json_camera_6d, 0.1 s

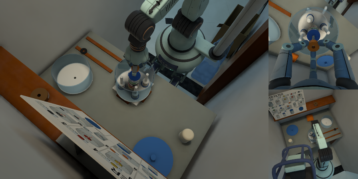R 5 -97 821, -6 41 91, 80 57 -21, 29, tips 0 -22 146, 20 11 146, -19 11 146. Base. Camera 916, 6 -41 -91
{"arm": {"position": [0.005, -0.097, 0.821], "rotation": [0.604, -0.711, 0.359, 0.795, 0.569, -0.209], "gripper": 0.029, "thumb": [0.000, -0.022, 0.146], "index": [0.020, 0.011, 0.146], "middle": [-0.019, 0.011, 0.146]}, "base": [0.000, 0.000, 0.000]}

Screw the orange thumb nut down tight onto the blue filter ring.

{"arm": {"position": [0.005, -0.098, 0.824], "rotation": [0.604, -0.711, 0.359, 0.795, 0.570, -0.209], "gripper": 0.014, "thumb": [0.000, -0.009, 0.140], "index": [0.003, 0.002, 0.137], "middle": [-0.001, 0.000, 0.136]}, "base": [0.000, 0.000, 0.000]}
